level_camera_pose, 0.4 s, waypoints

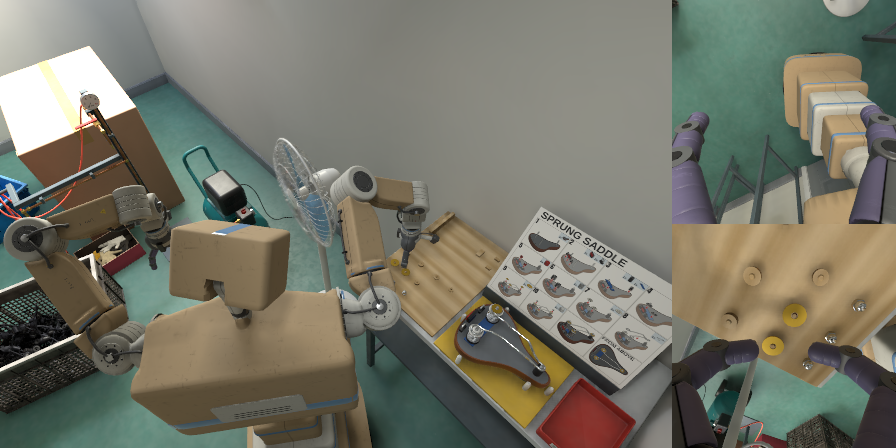R 163 1114 759, 0 100 0, -34 0 -94, 38, tips 0 -28 130, 0 27 131. L -516 938 651, 0 100 0, 99 0 13, 126, tips 0 75 146, 0 -74 147. Base. Camera 1203, -5 77 63, 100 7 0
R541778440500600500466500406038t500500500i500500500 L371734413500600500599500513126t500500500i500500500 B500500500

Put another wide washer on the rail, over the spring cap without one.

R541779441500600500466500406038 L372735415500600500599500513126 B488508500
